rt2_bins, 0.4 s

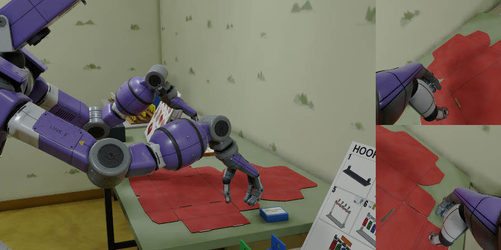R 671 -159 847, -15 -2 -99, 98 11 -16, 42, tips 15 20 124, 21 75 125, 4 78 125, -12 78 122. L 590 195 947, -11 -2 -99, -99 -8 11, 42, tips 15 -20 124, 21 -75 125, 4 -78 125, -12 -79 122. Base. Camera 328 -1267 1305, 18 96 -21, 98 -19 -3

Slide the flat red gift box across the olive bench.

0 128 128 128 128 128 128 132 128 124 128 128 130 128 128 129 128 128 128 128 142 192 111 127 135 134 133 128 132 128 128 126 128 128 127 128 128 128 128 128 128 128
